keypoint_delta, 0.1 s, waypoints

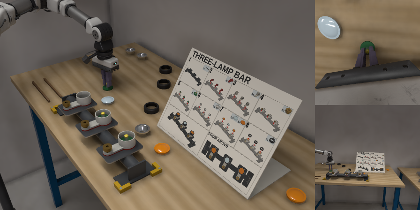R -218 685 1240, 0 100 -1, -78 0 62, 11. Base. Camera 711, 0 54 84, 100 1 0

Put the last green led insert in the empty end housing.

R500495500492500507508500493 B500500500
